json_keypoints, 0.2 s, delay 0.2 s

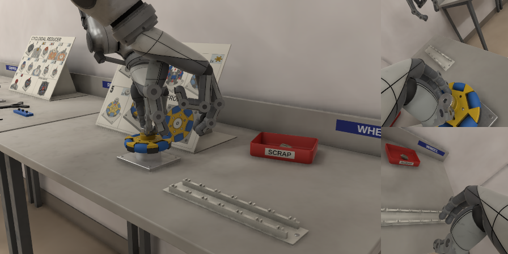R 449 -161 968, 0 0 -100, 98 -20 0, 38, tips 14 23 134, 25 78 136, 7 78 135, -11 44 71. L 490 150 881, 0 -1 -100, -16 99 -1, 22, tips 15 -31 134, 26 -69 135, 7 -69 134, -11 -45 61. Camera 243 -661 1114, 39 88 -26, 91 -40 0
{"right": {"points": [449.3, -160.1, 1088.3, 420.5, -154.7, 968.3, 477.6, -166.4, 968.2], "thumb": [14.1, 23.3, 133.9], "index": [25.3, 77.8, 135.6], "middle": [7.1, 77.8, 135.4], "ring": [-10.8, 43.8, 71.2]}, "left": {"points": [490.5, 151.1, 1001.4, 487.1, 171.1, 881.2, 493.8, 129.3, 881.5], "thumb": [15.3, -30.8, 133.8], "index": [26.3, -69.4, 134.9], "middle": [6.7, -69.4, 134.4], "ring": [-10.7, -45.5, 60.7]}}

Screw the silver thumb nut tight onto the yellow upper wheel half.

{"right": {"points": [449.0, -161.7, 1088.3, 420.1, -156.1, 968.4, 477.5, -167.8, 968.3], "thumb": [13.7, 22.8, 133.9], "index": [25.3, 77.6, 135.6], "middle": [7.1, 77.7, 135.5], "ring": [-10.8, 43.8, 71.4]}, "left": {"points": [490.6, 148.5, 1001.5, 491.8, 162.6, 881.5, 489.1, 135.3, 881.4], "thumb": [18.4, -68.1, 117.7], "index": [23.1, -52.0, 129.0], "middle": [6.4, -54.2, 128.2], "ring": [-10.7, -46.3, 59.9]}}
